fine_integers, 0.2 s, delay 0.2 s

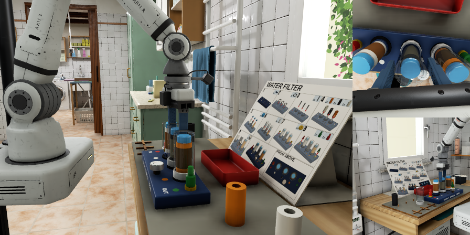R 456 -48 138, 0 0 -100, 35 -94 -1, 60. Base. Camera 422 -761 309, 4 98 -18, 100 -4 0
45577,-4754,13828,-30865,-5579,16,5999,0,0,0

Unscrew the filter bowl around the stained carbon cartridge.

45581,-4754,13825,-30973,-4927,18,4199,1,0,7
